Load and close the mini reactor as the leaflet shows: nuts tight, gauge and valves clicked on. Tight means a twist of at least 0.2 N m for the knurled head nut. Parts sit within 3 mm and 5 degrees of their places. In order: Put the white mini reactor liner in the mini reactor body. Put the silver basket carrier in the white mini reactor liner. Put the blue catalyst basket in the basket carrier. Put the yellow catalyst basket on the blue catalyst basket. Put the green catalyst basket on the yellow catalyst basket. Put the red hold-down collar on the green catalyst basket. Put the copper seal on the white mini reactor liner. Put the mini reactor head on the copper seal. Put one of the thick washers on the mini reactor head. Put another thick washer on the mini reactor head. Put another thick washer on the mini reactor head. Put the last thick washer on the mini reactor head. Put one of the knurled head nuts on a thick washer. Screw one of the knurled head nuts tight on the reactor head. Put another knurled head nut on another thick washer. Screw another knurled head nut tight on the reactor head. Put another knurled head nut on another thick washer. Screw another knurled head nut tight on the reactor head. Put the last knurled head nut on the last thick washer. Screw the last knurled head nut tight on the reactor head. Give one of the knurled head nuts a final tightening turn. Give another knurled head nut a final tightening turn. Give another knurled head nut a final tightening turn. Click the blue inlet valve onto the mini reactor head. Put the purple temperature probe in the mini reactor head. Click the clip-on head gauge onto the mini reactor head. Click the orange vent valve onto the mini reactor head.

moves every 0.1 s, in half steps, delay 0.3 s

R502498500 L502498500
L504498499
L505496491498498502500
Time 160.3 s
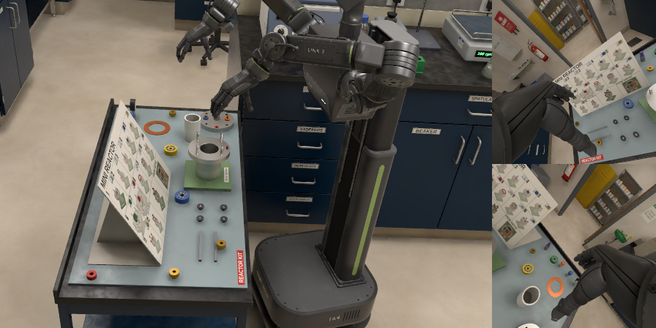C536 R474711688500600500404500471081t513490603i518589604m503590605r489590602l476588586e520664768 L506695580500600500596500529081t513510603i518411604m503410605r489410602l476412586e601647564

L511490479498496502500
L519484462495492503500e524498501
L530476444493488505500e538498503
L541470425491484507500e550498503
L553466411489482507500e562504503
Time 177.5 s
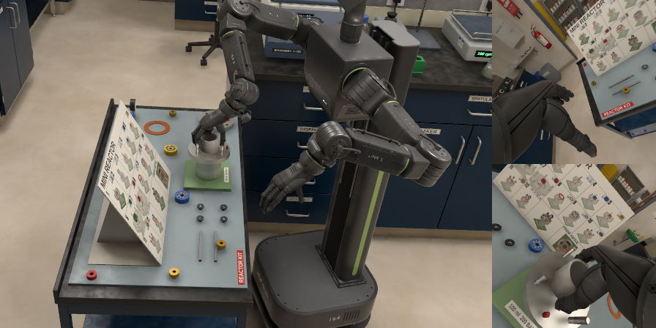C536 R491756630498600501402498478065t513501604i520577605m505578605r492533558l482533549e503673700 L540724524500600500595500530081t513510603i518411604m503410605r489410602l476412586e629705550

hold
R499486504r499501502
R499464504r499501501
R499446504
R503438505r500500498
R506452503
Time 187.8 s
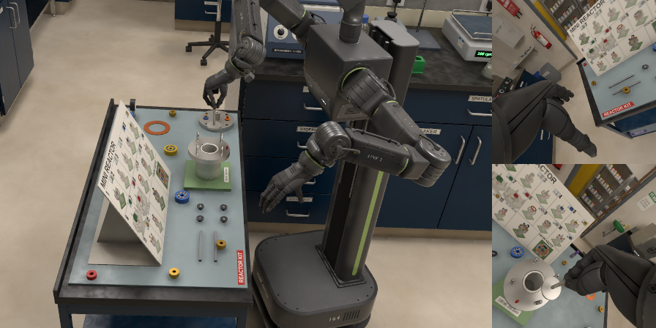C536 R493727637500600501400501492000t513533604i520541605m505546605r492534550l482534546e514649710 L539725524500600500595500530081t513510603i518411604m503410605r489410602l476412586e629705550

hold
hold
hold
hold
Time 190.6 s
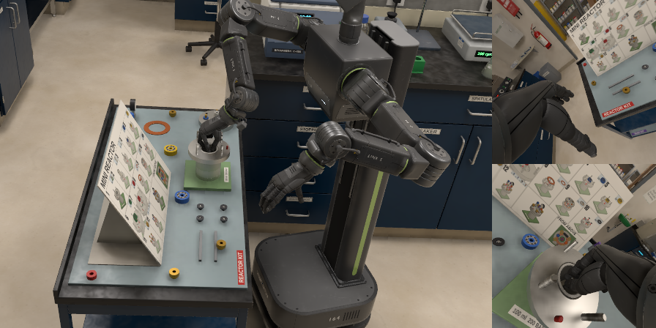C536 R491761630500600500400500495000t513532605i520541605m505546605r492534550l482534545e505674694 L540725524500600500595500530081t513510603i518411604m503410605r489410602l476412586e629705550

Rt500495500i500508501m500509501r500500501l500500501
Rt500494499i500515500m500512501r500500502
Rt500496499i500514498m500514502r500500503l500500501
Rt500497500i500506498m501515503l500500501
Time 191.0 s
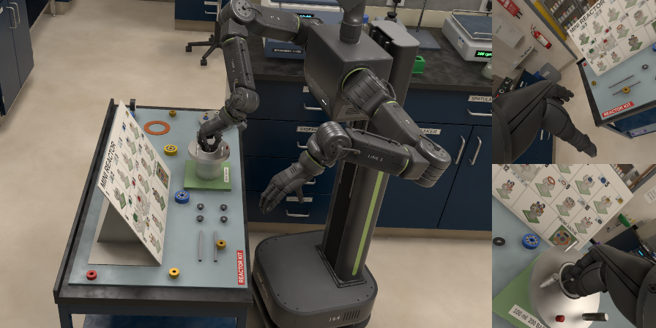C536 R491761630500600500400500495003t513529605i519543606m505545604r492534550l482534545e505674694 L540725524500600500595500530081t513510603i518411604m503410605r489410602l476412586e629705550

Rt500496501i501501500m501517504r500500502l500500501
Rt500497501i501501501m501510504r500500503l501499504
Rt500500501m500506503l501499503
Rt500503499i500499499m500503502r500500499l501499500
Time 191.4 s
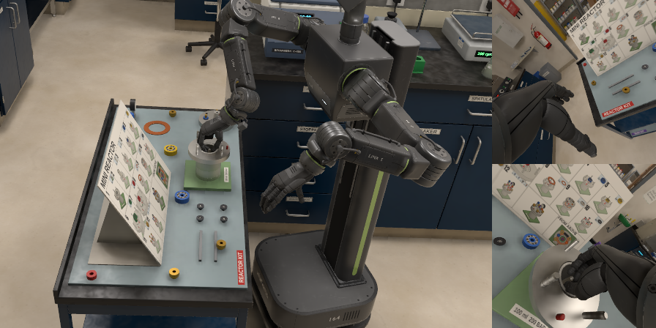C536 R491761630500600500400500495009t513529603i519553605m505548602r492534553l482534547e505674694 L540724524500600500595500530081t513510603i518411604m503410605r489410602l476412586e629705550

Rl500500498
Rt500497500i500500501m500506503r500500501l500500501
Ri500500501m500508504r500500502
Rt500496502i501501501
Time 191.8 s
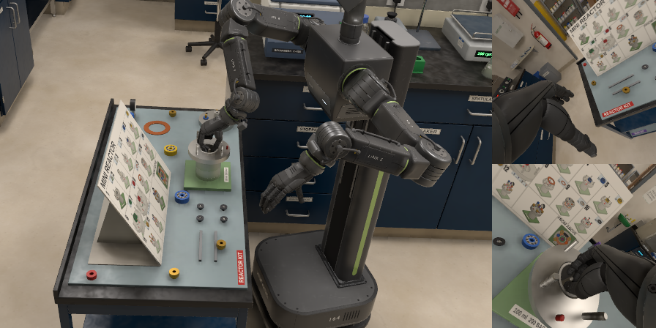C536 R491761630499600500400499495006t513530603i520552604m505546602r492534554l482533549e505674694 L540725524500600500595500530081t513510603i518411604m503410605r489410602l476412586e629705550

Rt500499501m501510504
Rt500499501m501511504
Rm501512504 Li501500500r500507501l500501501
Rm501513504 Lm501500500r500532497l501517506
Rt500498500m500514504 Li502500500m502500500r501553476l505544499
Ri499500500m500515505 Lr502545460l506552476
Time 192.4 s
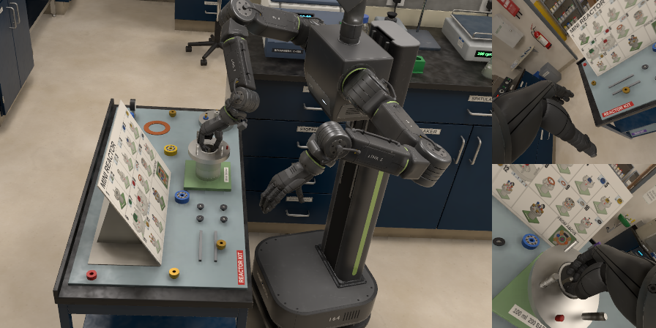C536 R491761630499600500400499495009t513527604i520552605m505547603r492534556l482533550e505674694 L540725524500600500595500530081t513510603i518411604m503410605r489410602l476412586e629705550

Rm500516505 Lr501521460l504533460
Rm501517505 Ll501510469
Rt500496501m501517504 Ll500499485
Rm501517504 Lr500499497
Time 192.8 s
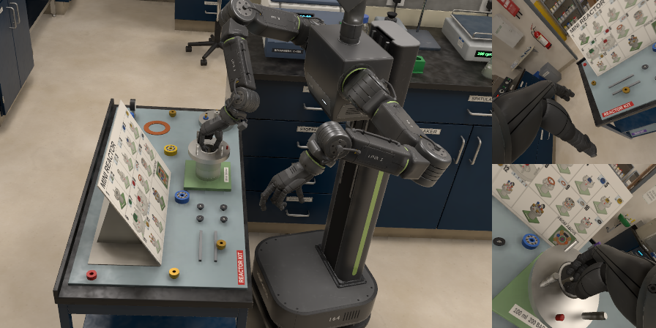C536 R491761630499600500400499495009t512528604i520552606m505547604r492534556l482533550e505674694 L540725524500600500595500530081t513510603i520411604m505410605r491463579l481457583e629705550

R495492503m501518504 L490504511500504500500t500495501i500508501m500506500r500500498
R495470503t500495501m501519504 L478514527500512500500t500489501i500514501m500511500
R495442509 L459526551500520500500t500489501i500512500m500512500
R495420520500496500500t500498500m500514502 L439538572500528500500t500495500i500504500m500505500
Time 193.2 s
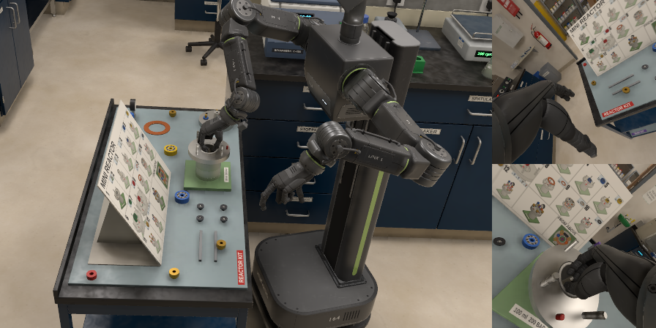C536 R491761630499600500400499495009t512528604i519552606m505548605r492534556l482533550e505674694 L540725524500600500595500530081t513511603i520411604m505410605r491466557l482467551e629705550

R496410542500494500500t500501500m500509501e506438557 L427548587500534500500t500495500i500502500m500505500
R496412568500492500500t500502500m499492498e507434582 L422554596500538500500t500494500i500504500m500503500l500500499
R493422594500492500500m500489498e506438604 L419556600500540502500t501478499i499512500m500511499r500500498l501500498
R490436614500492500500m500488498e505450624 L419558602500542502500t500495500i500502500m500503500r501500500l501500500
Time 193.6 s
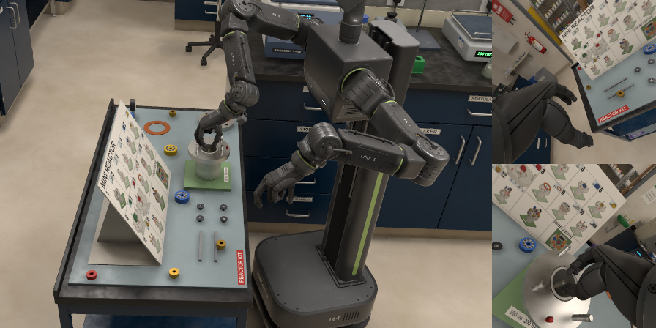C536 R490754631500600500400500495022t512524605i519552606m506566608r492534556l482533550e505670697 L534728530500600500598500521063t513499605i520425605m505422605r491466555l482467551e627703549

R488452628500492498500m500492498e507464638 L417558601502542502500t500505500i500496500m500499500r500500501
R487466637500492498500e512476645 L415560601502542500500r500500501l500500501
R488476642500492498500e519488650 L415560599502540500500
R488482642502490500500e527500653 L415562599500540502500m500499500
